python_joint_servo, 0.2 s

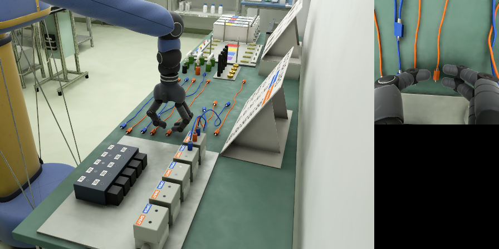R joints 84 32 -108 79 -68 -1 138, 861 -246 21, 0 0 -100, 100 -3 0, 23, tips 0 -24 158, 15 22 160, -15 22 160. Torso joints 850. Camera 1176 -1233 622, -22 84 -49, 97 26 2
arm.servo_j([1.471, 0.567, -1.893, 1.370, -1.184, -0.014, 2.412])
arm.gripper.move(0.023)
arm.move_thumb(0.000, -0.024, 0.158)
arm.move_index(0.015, 0.022, 0.160)
arm.move_middle(-0.015, 0.022, 0.160)
torso.move(0.850)

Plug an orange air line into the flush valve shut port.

arm.servo_j([1.458, 0.564, -1.893, 1.361, -1.172, -0.024, 2.406])
arm.gripper.move(0.021)
arm.move_thumb(0.000, -0.023, 0.158)
arm.move_index(0.015, 0.021, 0.160)
arm.move_middle(-0.015, 0.021, 0.160)
